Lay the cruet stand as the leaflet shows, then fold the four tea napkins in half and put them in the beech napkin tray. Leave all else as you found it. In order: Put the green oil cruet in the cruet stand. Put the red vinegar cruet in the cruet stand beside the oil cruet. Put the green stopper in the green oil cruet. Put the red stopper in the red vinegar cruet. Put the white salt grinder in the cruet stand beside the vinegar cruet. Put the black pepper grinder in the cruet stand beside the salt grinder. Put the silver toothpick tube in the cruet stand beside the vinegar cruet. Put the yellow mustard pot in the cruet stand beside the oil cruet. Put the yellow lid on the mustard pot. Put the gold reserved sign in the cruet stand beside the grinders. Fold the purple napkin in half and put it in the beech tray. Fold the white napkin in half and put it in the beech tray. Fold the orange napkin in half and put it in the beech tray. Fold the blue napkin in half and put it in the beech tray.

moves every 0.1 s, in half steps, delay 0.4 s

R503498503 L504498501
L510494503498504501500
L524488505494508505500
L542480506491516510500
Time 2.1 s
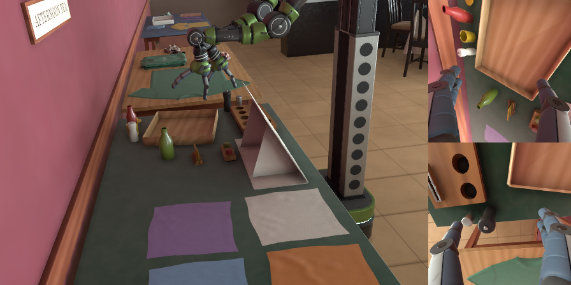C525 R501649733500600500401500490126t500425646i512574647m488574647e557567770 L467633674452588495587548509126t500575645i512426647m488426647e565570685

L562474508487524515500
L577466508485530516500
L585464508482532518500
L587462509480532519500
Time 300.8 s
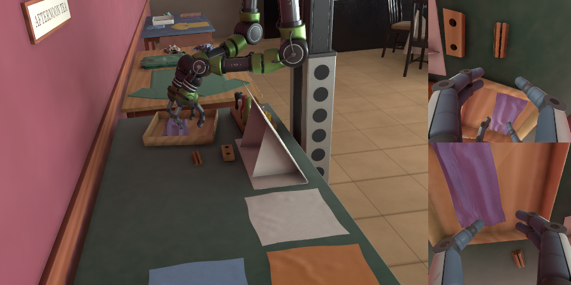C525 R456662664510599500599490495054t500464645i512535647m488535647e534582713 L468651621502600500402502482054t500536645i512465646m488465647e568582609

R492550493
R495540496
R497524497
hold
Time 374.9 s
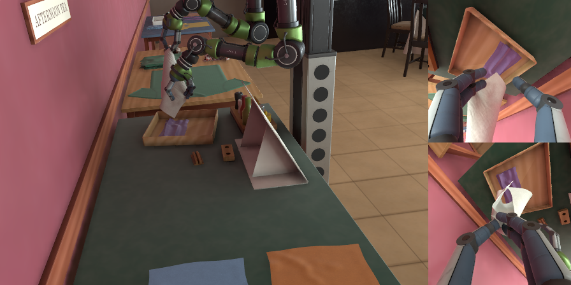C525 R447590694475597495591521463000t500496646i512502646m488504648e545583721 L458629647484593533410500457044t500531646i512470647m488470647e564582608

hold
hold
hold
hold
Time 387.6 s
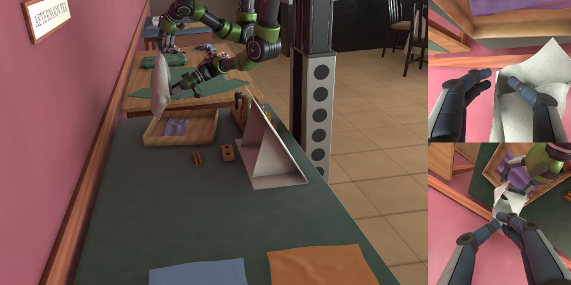C525 R441589685468594505564526428000t500496645i512502646m488503648e532582713 L442639691417547530467500406027t500523645i512478647m488478647e543581627

hold
hold
hold
hold
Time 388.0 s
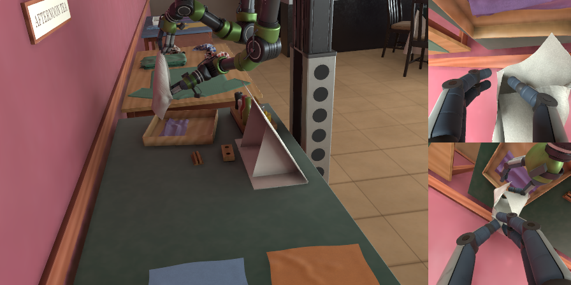C525 R441589685468594505564526428000t500496645i512502646m488503648e532582713 L442639691417547530467500406027t500523645i512478647m488478647e543581627

hold
hold
hold
hold
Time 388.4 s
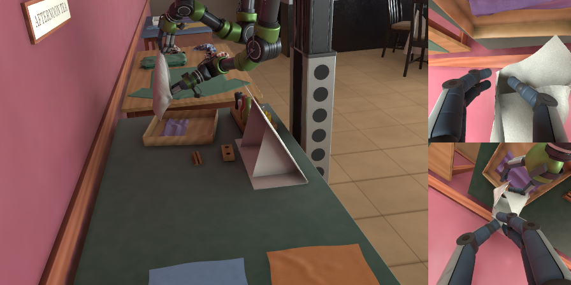C525 R441589685468594505564526428000t500496645i512502646m488503648e532582713 L442639691417547530467500406027t500523645i512478647m488478647e543581627

hold
hold
hold
hold
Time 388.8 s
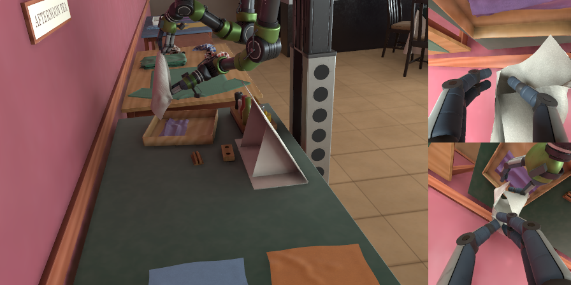C525 R441589685468594505564526428000t500496645i512502646m488503648e532582713 L442639691417547530467500406027t500523645i512478647m488478647e543581627

hold
hold
Lt500496500i500505500m500505500
hold
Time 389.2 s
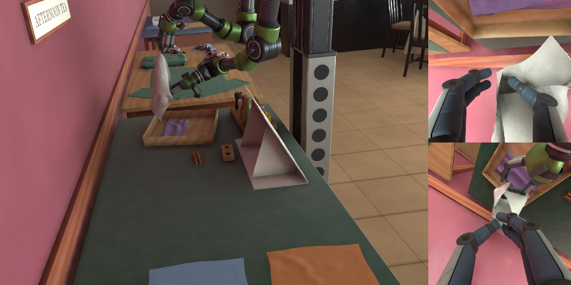C525 R441589685468594505564526428000t500496645i512502646m488503648e532582713 L442639691417547530467500406027t500523645i512478647m488478647e543581627

Lt500496500i500505500m500505500
Lt500496500i500505500m500505500
Lt500496500i500505500m500505500
Lt500496500i500505500m500505500
Lt500496500i500505500m500505500
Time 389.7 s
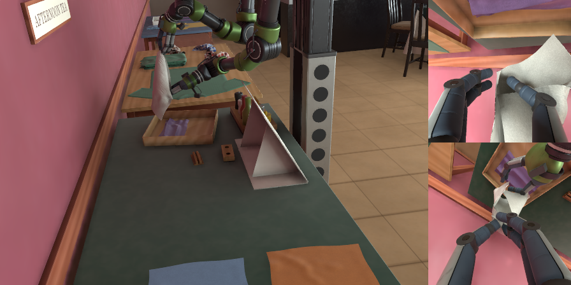C525 R441589685468594505564526428000t500496645i512502646m488503648e532582713 L442639691417547530467500406021t500520645i512482647m488482647e543581627

Lt500496500i500505500m500505500
Lt500496500i500505500m500505500
Lt500496500i500505500m500505500
Lt500496500i500505500m500505500
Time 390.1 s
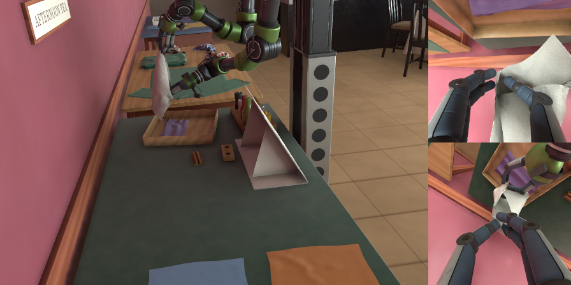C525 R441589685468594505564526428000t500496645i512502646m488503648e532582713 L442639691417547530467500406012t500516645i512487647m488487647e543581627

Lt500496500i500505500m500505500
Lt500496500i500505500m500505500
Lt500496500i500505500m500505500
Lt500495500
